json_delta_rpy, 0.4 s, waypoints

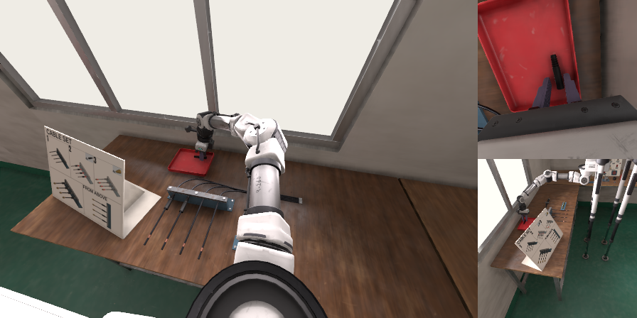R 822 337 785, -1 22 -98, 100 6 1, 26. Base. Camera 249 18 1404, 68 16 -71, 23 -97 0

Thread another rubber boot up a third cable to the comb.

{"arm": {"position": {"x": 2.3, "y": -0.4, "z": -2.9}, "rotation": {"roll": -0.6, "pitch": 0.4, "yaw": 0.0}}, "base": {"forward": -0.1, "left": 0.1, "turn_left": 0.0}}
